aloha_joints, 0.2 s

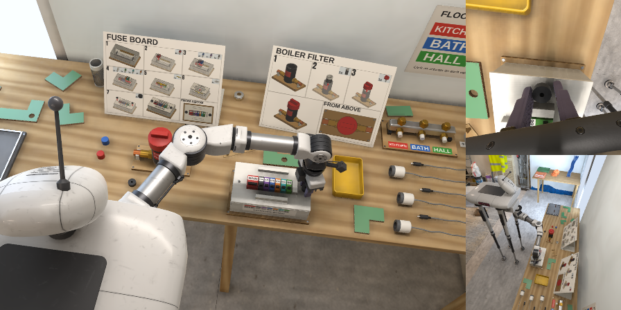R joints 18 93 96 68 85 86 165, 631 -503 940, 0 0 -100, -94 -33 0, 31. Torso joints 688. Base. Camera -155 -299 2237, 56 3 -83, 12 -99 5
[0.320, 1.629, 1.670, 1.185, 1.481, 1.497, 2.874, 0.29, 0.688, 0.000, 0.000, 0.000]

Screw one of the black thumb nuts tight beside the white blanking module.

[0.319, 1.632, 1.670, 1.185, 1.479, 1.498, 2.817, 0.37, 0.688, 0.000, 0.000, 0.000]
